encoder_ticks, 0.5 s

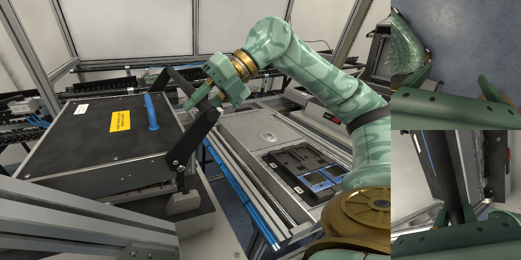R joints 64 84 -17 121 -84 88 40, 439 -285 1106, 36 66 -66, -25 -61 -75, 29. L joints 41 -1 132 106 13 -104 -117, 40 473 559, 0 0 -100, 27 96 0, 110. Torso joints 221. Base. Head -42 33. Camera 185 -61 1275, 62 -56 -55, -67 -74 0
2771,3005,1851,3424,1097,3053,2498,29,2517,2041,3549,3252,2192,865,720,110,221,0,0,2048,1571,2424

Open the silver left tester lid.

3161,2723,1711,3300,889,3298,2612,25,2515,2041,3548,3248,2191,868,721,110,222,0,0,2048,1573,2423
